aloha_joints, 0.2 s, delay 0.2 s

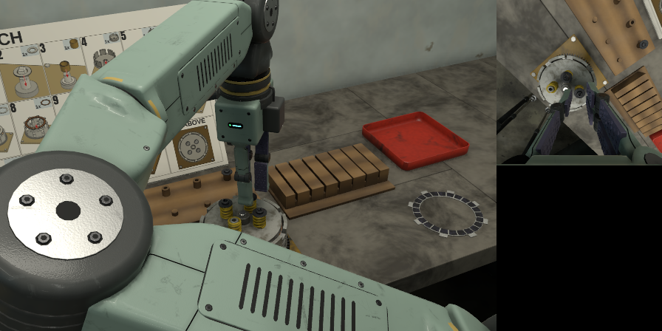R joints -63 112 77 112 64 93 -95, 651 8 118, 0 -1 -100, 68 -74 0, 24. Torso joints 568. Base. Camera 167 286 538, 71 -41 -57, -51 -86 -3
[-1.091, 1.960, 1.345, 1.955, 1.118, 1.616, -1.663, 0.20, 0.568, 0.000, 0.000, 0.000]

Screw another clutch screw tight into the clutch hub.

[-1.091, 1.952, 1.357, 1.965, 1.129, 1.604, -1.667, 0.20, 0.568, 0.000, 0.000, 0.000]
